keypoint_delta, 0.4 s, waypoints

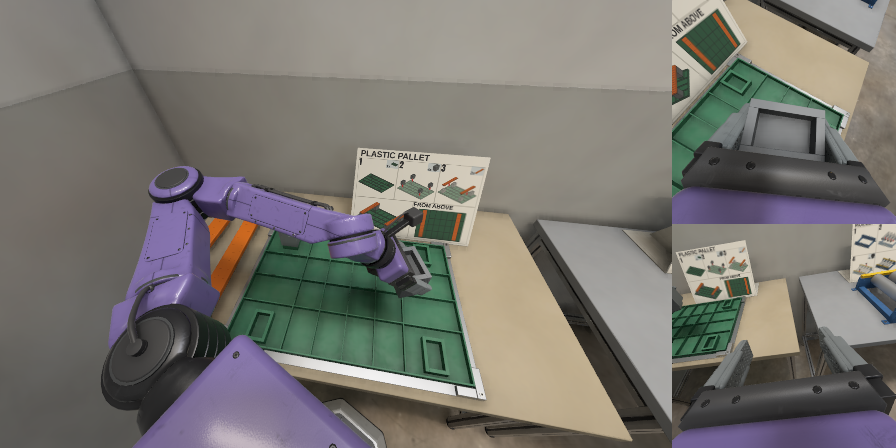R 532 365 -142, 17 39 91, 99 -5 -16, 94. L 168 421 270, 69 71 15, 20 1 -98, 84. Base. Head 34 46. Camera 622, 0 72 70, 100 0 0

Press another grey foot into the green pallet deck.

R500500500 L575517412469499450538500432 B500500500
